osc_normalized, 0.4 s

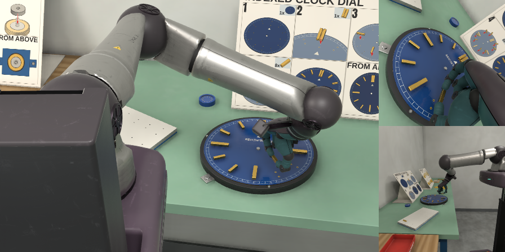R 401 -317 48, 0 1 -100, 94 34 0, 13, tips 18 27 107, 18 66 107, 7 45 63, -10 42 56, -22 42 51. Base. Camera -539 -171 812, 82 3 -58, 2 -100 -2

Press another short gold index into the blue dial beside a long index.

[-0.005, -0.012, -0.120, 0.000, 0.000, 0.000, 1.00, 0.000, 0.000, 0.000, 0.000, 0.000, 0.000, 0.000, 0.000, 0.000, 0.000, 0.000, 0.000, 0.000, 0.000, 0.000, 0.000, 0.000, 0.000]
